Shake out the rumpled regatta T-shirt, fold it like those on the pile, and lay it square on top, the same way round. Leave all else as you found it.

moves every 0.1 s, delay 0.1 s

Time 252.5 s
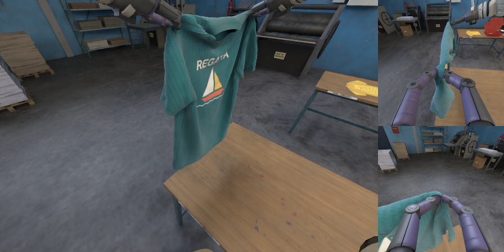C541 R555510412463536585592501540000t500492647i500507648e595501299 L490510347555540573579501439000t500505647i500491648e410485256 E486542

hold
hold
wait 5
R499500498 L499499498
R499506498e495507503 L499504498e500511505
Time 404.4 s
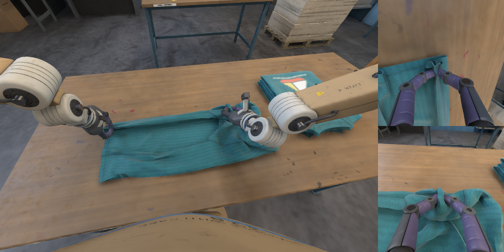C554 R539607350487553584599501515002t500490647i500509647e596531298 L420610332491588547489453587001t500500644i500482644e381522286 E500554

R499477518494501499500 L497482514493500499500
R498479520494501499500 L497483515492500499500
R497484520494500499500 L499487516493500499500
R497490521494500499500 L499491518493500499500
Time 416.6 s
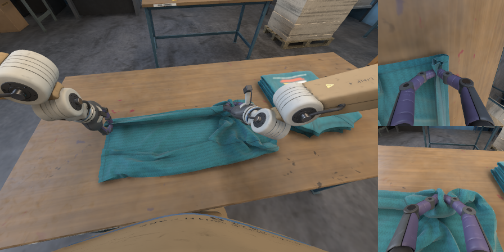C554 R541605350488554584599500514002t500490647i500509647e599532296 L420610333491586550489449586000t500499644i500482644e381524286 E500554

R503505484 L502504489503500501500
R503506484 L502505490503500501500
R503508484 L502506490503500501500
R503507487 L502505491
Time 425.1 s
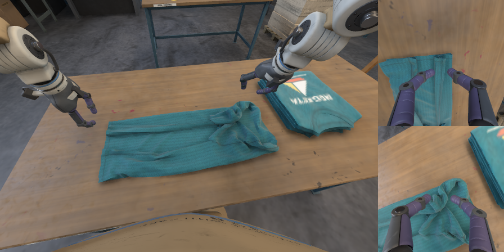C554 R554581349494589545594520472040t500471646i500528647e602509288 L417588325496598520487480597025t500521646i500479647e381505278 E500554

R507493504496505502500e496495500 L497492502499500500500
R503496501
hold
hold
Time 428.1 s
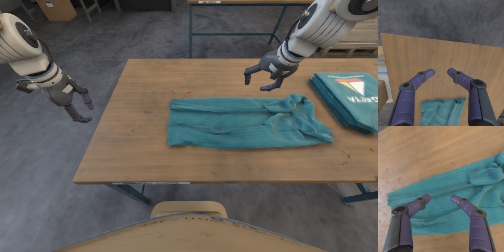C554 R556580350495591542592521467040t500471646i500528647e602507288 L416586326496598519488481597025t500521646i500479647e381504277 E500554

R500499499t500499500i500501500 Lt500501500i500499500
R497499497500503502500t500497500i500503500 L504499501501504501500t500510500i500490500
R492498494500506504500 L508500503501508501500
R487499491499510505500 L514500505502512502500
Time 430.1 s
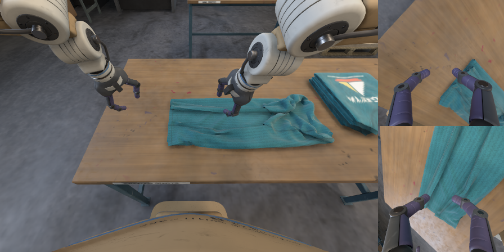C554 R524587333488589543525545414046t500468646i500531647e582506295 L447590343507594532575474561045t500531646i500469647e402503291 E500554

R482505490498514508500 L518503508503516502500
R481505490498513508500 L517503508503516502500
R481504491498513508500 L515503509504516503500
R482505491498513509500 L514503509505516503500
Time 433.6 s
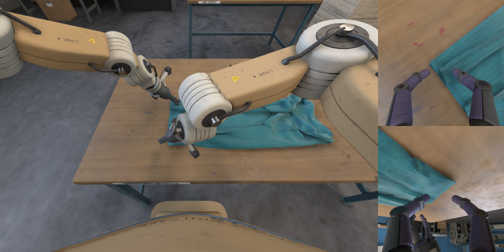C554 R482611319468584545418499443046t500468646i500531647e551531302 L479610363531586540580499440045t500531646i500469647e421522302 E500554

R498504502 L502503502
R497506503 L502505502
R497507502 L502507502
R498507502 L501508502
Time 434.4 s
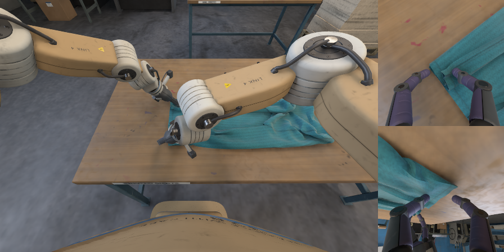C554 R480617321468584544418499443046t500468646i500531647e550536302 L480616365531586540580499440045t500531646i500469647e423527303 E500554

L500503499
hold
R501500499
hold
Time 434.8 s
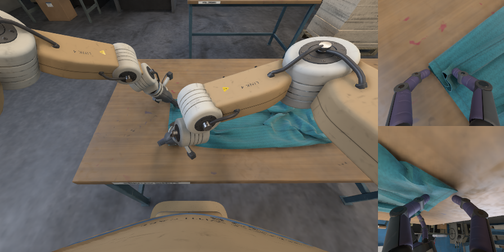C554 R480618321468584545418499443045t500469646i500531647e550537302 L480617366532586540580499440045t500531646i500469647e423527304 E500554

Lt500501501
R500500499t500504500i500495500 Lt500496501i500505500
hold
Rt500505500i500495500 Lt500495500i500506500
Rt500505500i500495500 Lt500494500i500506500
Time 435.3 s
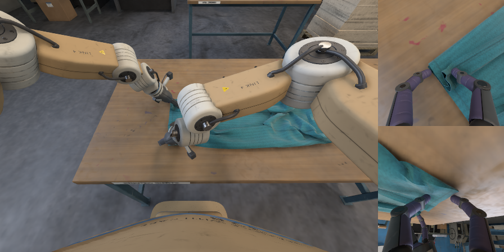C554 R480618322468584545418499443039t500471646i500526647e550537302 L480617366532586540580498440039t500529646i500474647e423527304 E500554

Ri500495500 L499502499i500506500
R499501498t500505500i500495500 Lt500499500i500506500
Rt500505500i500495500 Lt500501500i500506500
Ri500495500 Li500506500
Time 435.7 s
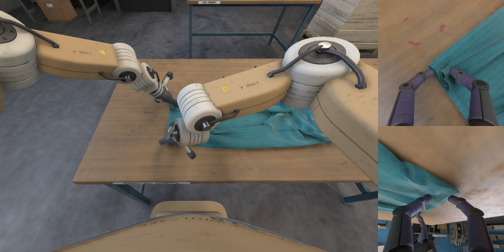C554 R479618322469583545418500443030t500474646i500521647e549537302 L480617366532586540580498440031t500528646i500480647e423527304 E500554

Rt500499500i500495500 Li500506500
Rt500499500i500494500 Li500506500
Ri500494500 Li500506500
Ri500494500 Li500506500
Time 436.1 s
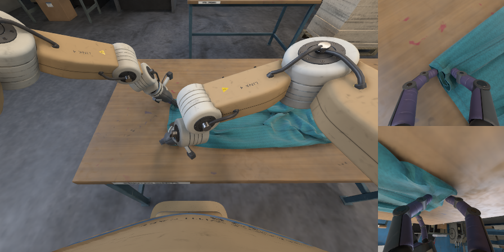C554 R479618322468583545418500443025t500474646i500515647e549537302 L480617366532586540580498440025t500529646i500487647e423527304 E500554

Ri500494500 Li500506500
Ri500494500 Li500506500
Ri500494499 Li500506499
Ri500494499 Li500507499
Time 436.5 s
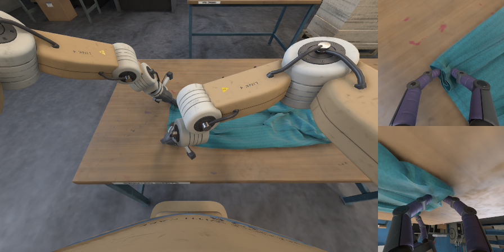C554 R479618322468583545418500443018t500474646i500508647e549537302 L480617366532586540580498440018t500529646i500493647e423527304 E500554

Ri500494500 Li500506499
Ri500495500 Lt500495499i500507497
Ri500495500 Lt500484495i500518489
Rt500506499i500492496 Lt500475491i500528480
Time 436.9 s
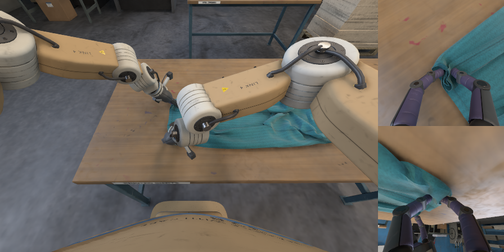C554 R479618322468583545418500443013t500474646i500503647e549537302 L480617365532586540580498440006t500525645i500503644e423527304 E500554

Rt500516495i500480488 Lt500476491i500526481
Rt500525491i500470479
Rt500524490i500473480
Ri500475481
hold
Ri500474481
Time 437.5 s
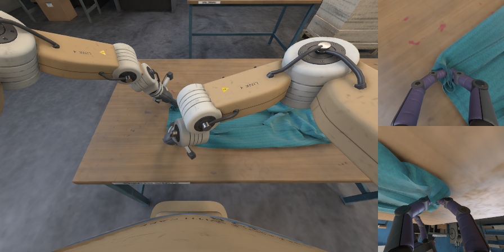C554 R479618322468583545418499443000t500479645i500495643e549537302 L480617365532586540580499440001t500522644i500505642e423527304 E500554

hold
R500497498e501497500 L499498500
R501492497e502492501 L499493500
R502485496500500501500 L500487501i500525482
R504479496 L502480500
R506476497499501500500 L504476499
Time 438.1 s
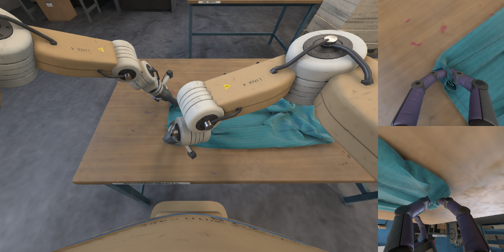C554 R480614320468583545418499443000t500479645i500496643e550533302 L480614366531586540580499440001t500522644i500504642e423524303 E500554

R507477497498501499500 L506476499
R509477498498501498500 L508478499
R511477498497502498500e508481499 L511478499
R510480498497502498500e506477497 L511480499
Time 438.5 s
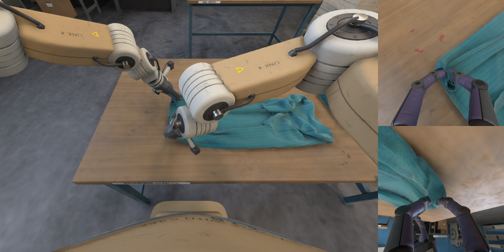C554 R483605320469585543417498444000t500479645i500496643e553525301 L483604366531586540580499440001t500522644i500504642e425519302 E500554

R509484498497502499500e506480497 L511483499
R506490498498501499500e504488498 L508489499
hold
hold
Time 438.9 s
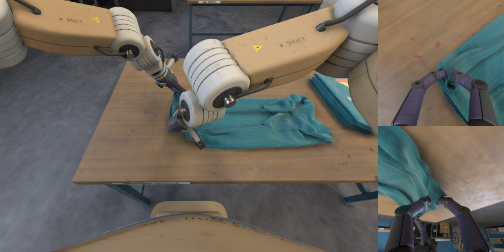C554 R486600319472587541416498446000t500479645i500496643e554519300 L486599366531586540580499440001t500522644i500504642e428516301 E500554

hold
hold
hold
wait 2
R504494500499499500500 L504493499
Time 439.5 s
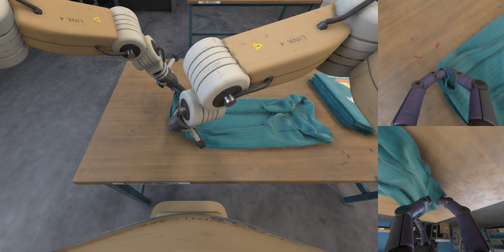C554 R486600320472587541416498446000t500479645i500496643e554519300 L487599366531586540580499440001t500522644i500504642e428516301 E500554

R509488500499498499500 L508487500500501500500
R513480500499496499500 L513481500500502500500
R515475500499495499500 L517477499500503500500
R517473501499495499500 L518474500
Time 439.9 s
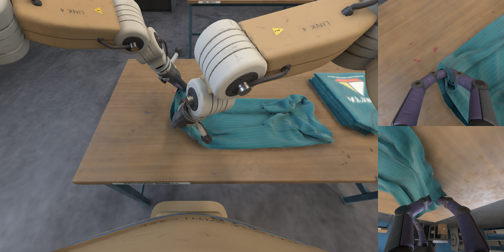C554 R491593320471588538418498442000t500479645i500496643e561515300 L491592366532586539578499438001t500522644i500504642e431514300 E500554

R517474501499495499500 L518474500501502500500
R515478501499495499500 L514477500501502500500
R511483500499496499500 L510482499
R506490499 L506490498500501500500
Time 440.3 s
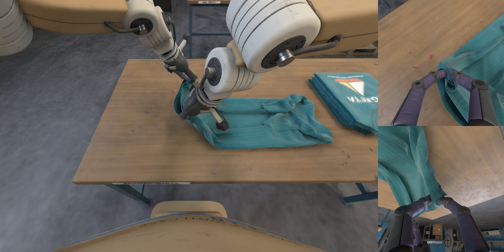C554 R497584321469589535422498437000t500479645i500496643e569510299 L497583367533586539577500436001t500522644i500504642e436510298 E500554

hold
hold
hold
hold
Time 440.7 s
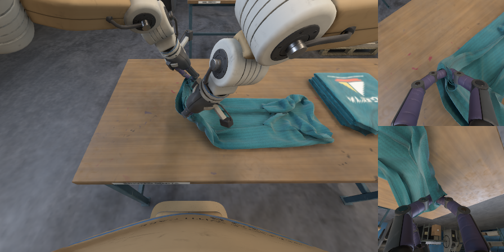C554 R497583320470589535423498437000t500479645i500496643e570510298 L498583366533586539576500436001t500522644i500504642e437510298 E500554

hold
R499499499
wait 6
B500498500
B500492500
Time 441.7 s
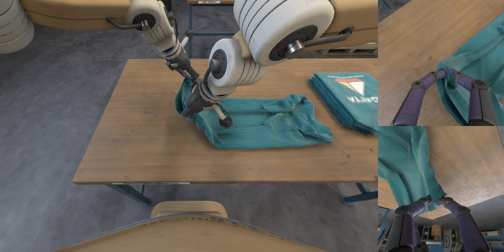C554 R497584321470589535423498437000t500479645i500496643e570510298 L498583366533586539576500435001t500522644i500504642e437510298 E500554

B500483500
B500474500
B500465500
B500456500
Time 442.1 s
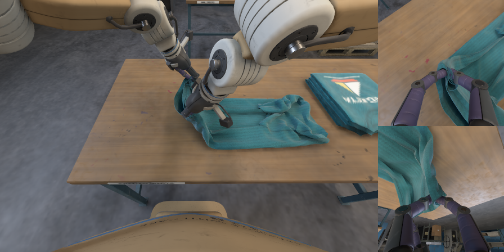C554 R498583321470589535423498437000t500479645i500496643e573510298 L498583366534586539576499435001t500522644i500504642e440510298 E500554

B500448500
B501442500
B501437500
B500431500
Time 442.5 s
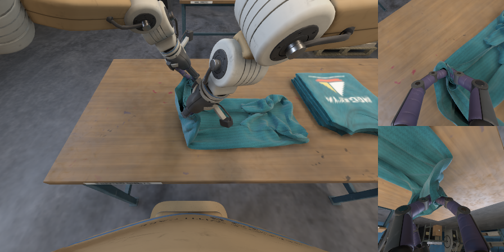C554 R497583321470589535423498437000t500479645i500496643e574510298 L498583367534586539576499435001t500522644i500504642e441510298 E500554

B500430500
B500428500
B501429500
B501428500
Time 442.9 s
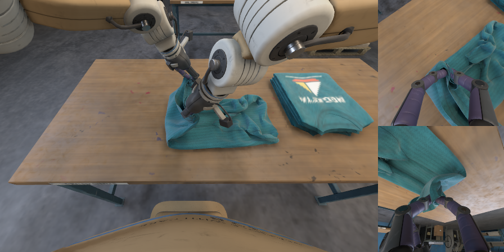C554 R497583321470589535423498437000t500479645i500496643e573510298 L498583366533586539576500436001t500522644i500504642e440510298 E500554

B500429500
B500433500
B500440499
B500445499
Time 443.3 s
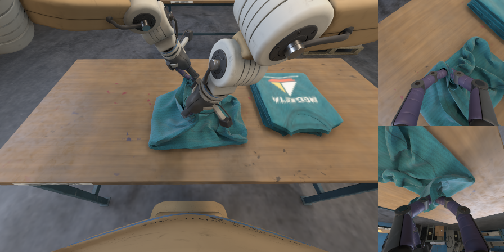C554 R497583321469589535423498437000t500479645i500496643e572510298 L498583366533586539576500436001t500522644i500504642e439510298 E500554

B500451500
B501459500
B500468500
B500477500
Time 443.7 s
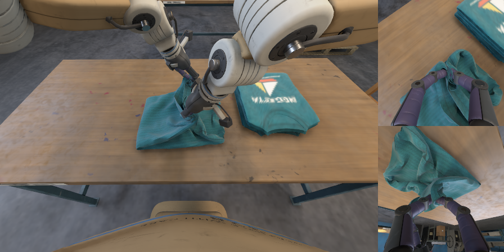C554 R497583321469589535423498437000t500479645i500496643e570510298 L497583367533586539576500436001t500522644i500504642e437510298 E500554

B500487500
hold
hold
hold
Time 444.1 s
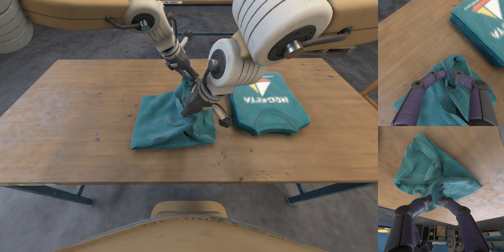C554 R497583321470589535423498437000t500479645i500496643e569510298 L497583367533586539576500436001t500522644i500504642e436510298 E500554

hold
hold
hold
hold
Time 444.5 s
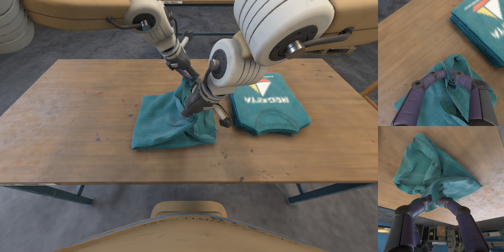C554 R497584321470589535423498437000t500479645i500496643e570510298 L498583366533586539576500436001t500522644i500504642e437510298 E500554

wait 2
L499498499
L498498499 B500500499
R499499499500499500500 L497498498500499500500 B500501497
R498499498 L497499498 B500502495
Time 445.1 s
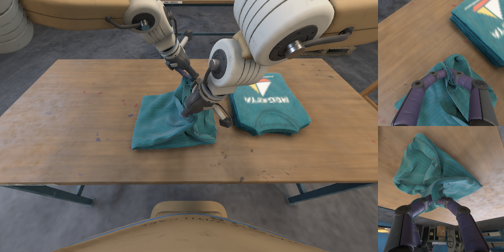C554 R497584321469589534423498436000t500479645i500496643e570510298 L497583366533586539577500436001t500522644i500504642e437509298 E500554

R498498498500499500500 L496499498500499500500 B500502494
R498498498500498500500 L495499498500498500500 B501503492
R498498499 L495498498 B501504491
R497499499500498500500 L494498498500498500500 B501504489
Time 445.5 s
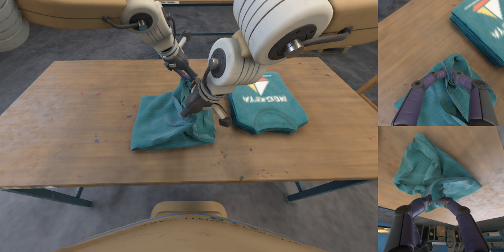C554 R496583320469589534424498435000t500479645i500496643e570510298 L496583366532586540578499437001t500522644i500504642e435509298 E500554

R496499498500498500500 L492498497500498500500 B501504488
R496499497500497500500 L492499497500497500500 B501505486
R496499497501497500500 L491499497500497500500 B501506485
R496498497501497500500 L491499497500497500500 B501507483
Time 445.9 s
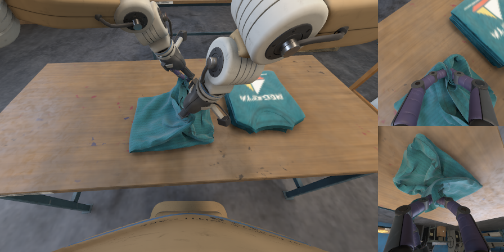C554 R495584320468589533427498432000t500479645i500496643e569510299 L492583366531586541580499440001t500522644i500504642e432508298 E500554

R496498497500496500500 L490498497500497500500 B501507482
R495499498500496500500 L489499496500496500500 B501508481
R495499498500496500500 L489499496500496500500 B501508480
R495499497500496500500 L488499496500496500500 B501508479
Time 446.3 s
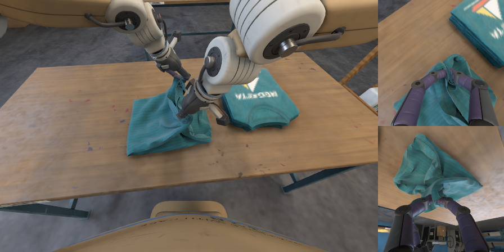C554 R493584319466589531431499428000t500479645i500496643e569511299 L488583365529586542583499445001t500522644i500504642e429507298 E500554

R495499497500496500500 L488498496500496500500 B501509479
R495499496500496500500 L488498495500495500500 B502510477
R494498496500495500500 L487498495500495500500 B502509477
R495498497500495500500 L488499495500496501500 B501509476
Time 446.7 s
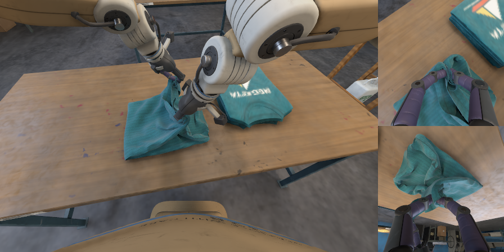C554 R490584318464589529435499424000t500479645i500496643e568511299 L483583364526586544587499450001t500522644i500504642e425506297 E500554

R496499497500495500500 L488499494500496501500 B501510476
R495499496500495500500 L487498493500495500500 B502510475
R494499496500495500500 L486499494500495500500 B502510475
R494498496500496501500 L487499494500495500500 B502510475
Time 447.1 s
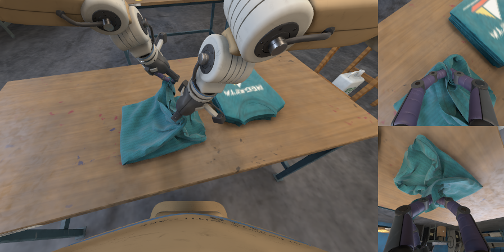C554 R488584317462589526441499419000t500479645i500496643e568512299 L477583362523586546590500456001t500522644i500504642e421505296 E500554

R494498495500495501500 L487499493500495500500 B502510474
R495499496500495500500 L487498493500495500500 B502510474
R495499496500495500500 L488498493500495500500 B501511474
R495498496500495500500 L488499492500495500500 B501510474
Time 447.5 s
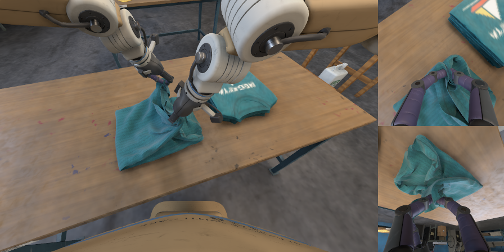C554 R486584316460589523447498415000t500479645i500496643e567512299 L472583360520586548593499463001t500522644i500504642e417504295 E500554

R495498495500495500500 L488499492500495500500 B502510475
R496499496500495500500 L489499493500495501500 B502510475
R495499496500496500500 L488499493499495501500 B502510476
R496499495500496500500 L489498492500496500500 B502509476
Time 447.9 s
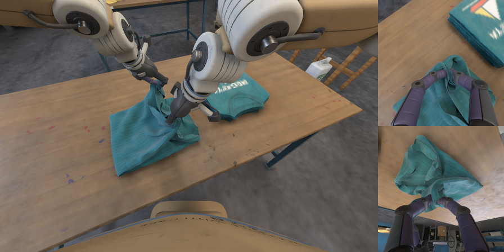C554 R483584315459589520452498412000t500479645i500496643e566513299 L467583357516586549595500470001t500522644i500504642e414503294 E500554

R496498495500496500500 L490498492500496500500 B501509477
R497499496500496500500 L490499492500496500500 B501509479
R497499496500496500500 L490498492500496500500 B501509479
R496499496500496500500 L491499493500496500500 B502508480
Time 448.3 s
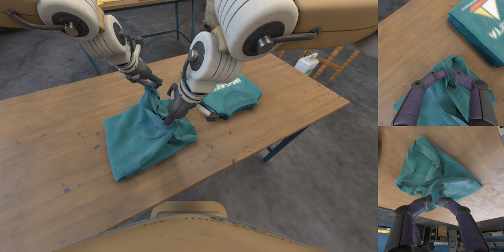C554 R482584313458589518458498409000t500479645i500496643e565513300 L462583355513586550597499475001t500522644i500504642e410502293 E500554

R497499496500496500500 L493499493500496501500 B501507481
R498499496500496500500 L493499494500496501500 B501507482
R498498495500497500500 L494498494500497500500 B501507483
R497498496501497500500 L494498494500497500500 B501506485
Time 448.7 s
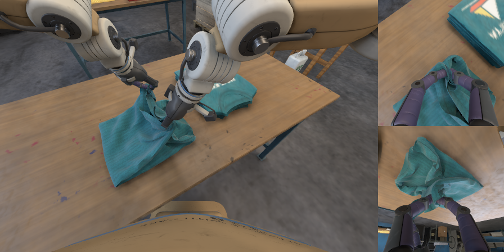C554 R480584312457589515463498407000t500479645i500496643e564513300 L459583352510586550598500480001t500522644i500504642e408501292 E500554

R498499497501497500500 L494498494500497500500 B501505486
R499499497500498501500 L495498494 B501505487
R500499497500498501500 L496499495499498500500 B501505489
R499498498500498500500 L497499496 B501504491
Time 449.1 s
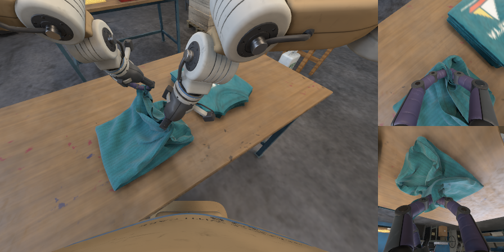C554 R479584311456589514466498406000t500479645i500496643e564514300 L456583351509586550599500484001t500522644i500504642e407501291 E500554

R499498498 L498499496500498500500 B500503492
R500498498500499500500 L498498496 B500502493
R501499497 B500502495
R501499498500499500500 L500498498 B500502497
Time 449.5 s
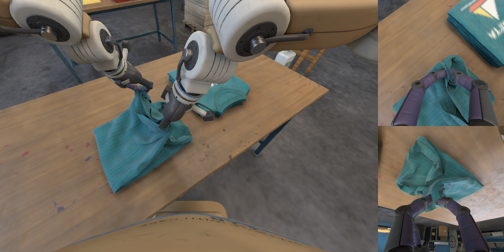C554 R479583310456589514468498405000t500479645i500496643e563513300 L455583350508586551599499485001t500522644i500504642e406501291 E500554

hold
hold
hold
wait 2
R503501500499501500500 L503501501499497499500
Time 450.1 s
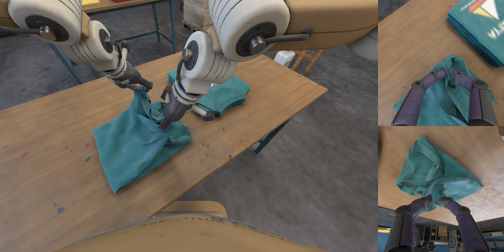C554 R478584310456589513468498405000t500479645i500496643e563513300 L455583350508586551599499485001t500522644i500504642e406501291 E500554

R506504501497503500500 L505505503498493498500
R509508504495504500500 L508508505497488497500
R510511505495505500500 L509509506497486496500
R511513504494506499500 L510511507497485496500
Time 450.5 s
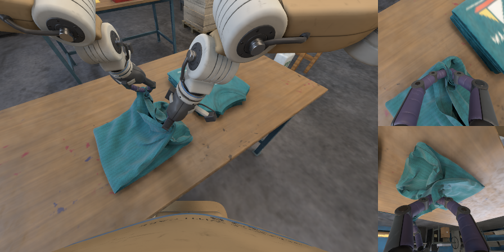C554 R481587312457590510463493407000t500479645i500496643e566516301 L457586352504588548600495500001t500522644i500504642e412503294 E500554

R511514504494506499500 L509513507496484496500t500479491
R510514504494506500500 L509514506496485495500
R509516504494506500500 L508515505497485495500
R509517503493509499500 L508516505497487497500
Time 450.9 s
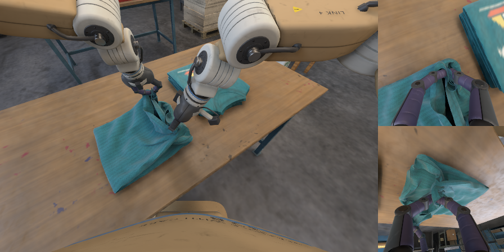C554 R485594314458591506455485412000t500479645i500496643e568522302 L460593355500590543597489523001t500522644i500504642e419508298 E500554

R509517504492512498500 L508516505496489498500
R509518504491513498500 L509517505496490498500
R508520503490513499500 L508517505497490498500
R507521503491514499500 L507518504497490498500
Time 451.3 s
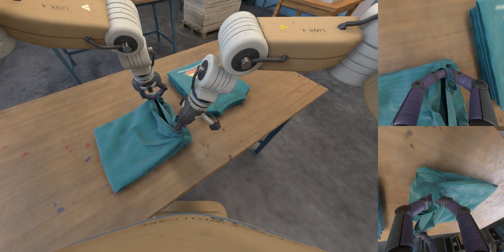C554 R489602316461592501440475424000t500479645i500496643e569528303 L463601358496593537592488539001t500522644i500504642e427515301 E500554

R506521503492514498500 L506518503497491498500
R505519502493511498500 L504516502498492499500
R503514501494508499500 L502512501498494499500
R502507499 L501506500499496499500
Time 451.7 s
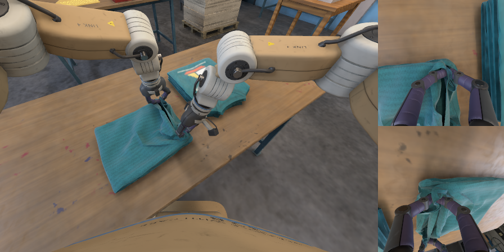C554 R491610317462593497428469438000t500479645i500496643e568534304 L465608359494594532586488549001t500522644i500504642e433521302 E500554

R501501499499502500500
L500498499501500500500
hold
hold
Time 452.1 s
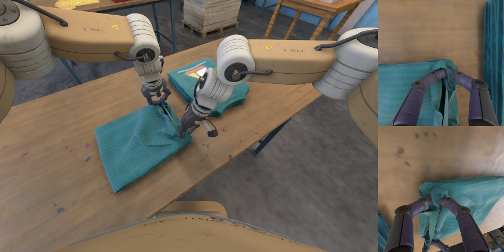C554 R491611317462593497427468440000t500479645i500496643e568534304 L465609359494594532586488550001t500522644i500504642e433522302 E500554

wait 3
R501499499
hold
hold
R500498499
hold
Rt500519492i500479485 Lt500481493i500520486
Rt500507497i500501497 Lt500493498i500499498
Rt500493501i500527504 Lt500507501i500472504
Rt500487502i500537504 Lt500512502i500466504
